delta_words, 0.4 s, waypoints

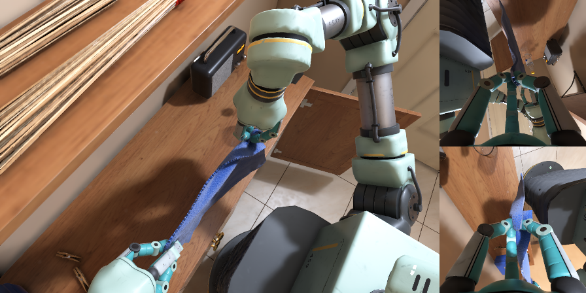R 89 476 263, 0 100 0, 21 0 -98, 0, tips 0 -5 147, 6 11 146, -7 0 146. L -61 468 33, 38 73 56, -88 10 47, 0, tips 0 9 148, 4 -6 148, -6 -6 148. Camera 1615, 5 90 44, 100 -5 0

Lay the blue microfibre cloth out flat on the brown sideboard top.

R right 3 down 7 away 1 tipaway 0 open 50t500533473i465472462m539481459 L left 2 up 17 near 6 tipnear 3 ccw 2 tipleft 1 open 55t500464473i460526455m540526456
